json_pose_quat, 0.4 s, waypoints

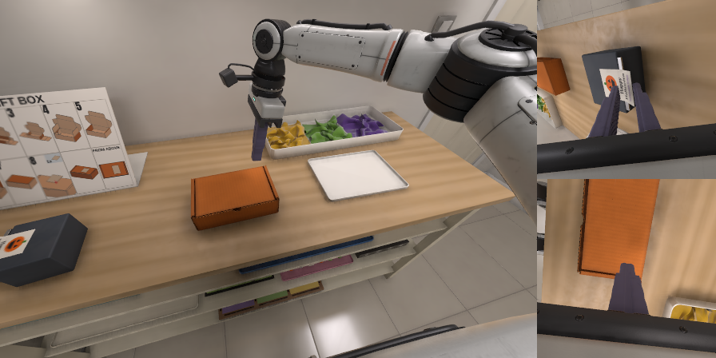R 565 -76 996, -1 17 -99, 100 6 0, 0. L 460 531 943, 8 -64 -77, -9 76 -64, 23. Base. Camera 149 -17 1326, 69 -15 -71, -22 -98 0
{"right": {"position": [0.565, -0.076, 0.996], "rotation": [0.061, -0.684, -0.725, -0.058], "gripper": 0.000}, "left": {"position": [0.460, 0.531, 0.943], "rotation": [0.021, -0.055, 0.939, -0.340], "gripper": 0.023}, "base": [0.000, 0.000, 0.000]}

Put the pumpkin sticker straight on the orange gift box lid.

{"right": {"position": [0.564, -0.076, 0.996]}, "left": {"rotation": [0.021, -0.054, 0.938, -0.341], "gripper": 0.000}}
